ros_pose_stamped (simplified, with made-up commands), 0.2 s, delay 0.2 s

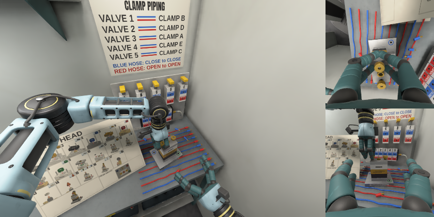R 357 -66 1011, 77 64 7, 64 -77 0, 112, tips 19 -66 131, 19 66 131, -19 66 131, -19 -66 131. L 447 80 1004, 0 0 -100, 82 57 0, 0, tips 19 4 130, 19 -6 131, -19 -18 130, -19 17 130. Base. Camera 138 12 1473, 77 13 -62, 16 -99 0
right_pose: {position: {x: 0.3571, y: -0.0658, z: 1.0111}, orientation: {x: -0.642, y: -0.232, z: -0.687, w: 0.250}}
right_gripper: {position: 0.1117}
right_thumb: {thumb_x: 0.0186, thumb_y: -0.0659, thumb_z: 0.1311}
right_index: {index_x: 0.0186, index_y: 0.0658, index_z: 0.1312}
right_middle: {middle_x: -0.0186, middle_y: 0.0658, middle_z: 0.1312}
right_ring: {ring_x: -0.0186, ring_y: -0.0658, ring_z: 0.1312}
left_pose: {position: {x: 0.4474, y: 0.0798, z: 1.0035}, orientation: {x: -0.462, y: -0.887, z: -0.002, w: 0.001}}
left_gripper: {position: 0.0000}
left_thumb: {thumb_x: 0.0186, thumb_y: 0.0038, thumb_z: 0.1298}
left_index: {index_x: 0.0186, index_y: -0.0058, index_z: 0.1307}
left_middle: {middle_x: -0.0186, middle_y: -0.0181, middle_z: 0.1304}
left_ring: {ring_x: -0.0186, ring_y: 0.0167, ring_z: 0.1300}
base: {forward: 0.0000, left: 0.0000, turn_left: 0.000}

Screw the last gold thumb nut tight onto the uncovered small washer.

right_pose: {position: {x: 0.3571, y: -0.0653, z: 1.0112}, orientation: {x: -0.642, y: -0.233, z: -0.687, w: 0.250}}
right_thumb: {thumb_x: 0.0186, thumb_y: -0.0658, thumb_z: 0.1312}
right_index: {index_x: 0.0186, index_y: 0.0657, index_z: 0.1312}
right_middle: {middle_x: -0.0186, middle_y: 0.0657, middle_z: 0.1312}
right_ring: {ring_x: -0.0186, ring_y: -0.0657, ring_z: 0.1312}
left_pose: {position: {x: 0.4519, y: 0.0832, z: 1.0040}, orientation: {x: -0.615, y: -0.788, z: -0.002, w: 0.001}}
left_thumb: {thumb_x: 0.0186, thumb_y: -0.0144, thumb_z: 0.1185}
left_index: {index_x: 0.0186, index_y: 0.0232, index_z: 0.1107}
left_middle: {middle_x: -0.0186, middle_y: 0.0113, middle_z: 0.1151}
left_ring: {ring_x: -0.0186, ring_y: -0.0113, ring_z: 0.1153}
base: {forward: 0.0001, left: -0.0001, turn_left: 0.000}
